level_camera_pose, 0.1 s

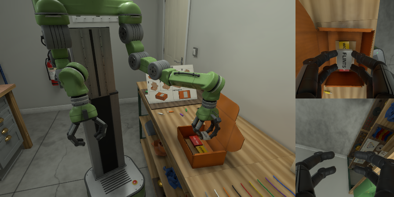R -224 405 494, 14 97 -22, 84 0 54, 39, tips 19 -28 131, 18 28 131, -18 28 131, -18 -28 130. L 258 475 625, 0 100 -1, -99 0 -14, 28, tips 18 21 145, 18 -23 145, -18 -23 145, -18 21 145. Base. Camera 1464, -1 42 91, 100 2 0
R444601374514597478584500554039t500500500i500500500m500500500r500500500 L564619406500600499401500486028t500500500i500500500m500500500r500500500 B500500500

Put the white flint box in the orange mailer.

R444601374514596478584500554040i500501500 L564625406500600500401500486013t500466481i500546473m500547472r500455471
